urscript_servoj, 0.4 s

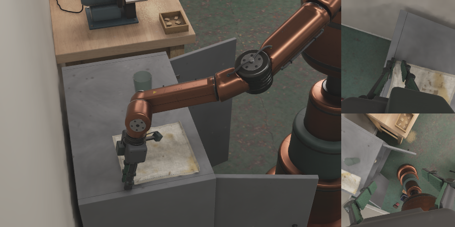R joints 102 25 -66 70 -80 102 -112, 501 93 1326, 0 0 -100, 0 -100 0, 138. L joints 18 68 -18 45 72 -64 18, 409 880 924, 14 15 -98, 74 -68 0, 22. Torso joints 576. Camera -309 1710 2177, 41 -62 -67, -85 -53 -3
servoj([1.7816, 0.4295, -1.1550, 1.2217, -1.3942, 1.7748, -1.9489]) # right
rq_move(0) # right
servoj([0.3173, 1.1883, -0.3223, 0.7926, 1.2548, -1.1210, 0.3120]) # left
rq_move(213) # left
set_torso([0.576])

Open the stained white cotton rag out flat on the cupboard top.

servoj([1.7822, 0.4276, -1.1555, 1.2183, -1.3943, 1.7752, -1.9502]) # right
servoj([0.3272, 1.1821, -0.3316, 0.7824, 1.2472, -1.1217, 0.3113]) # left
rq_move(223) # left
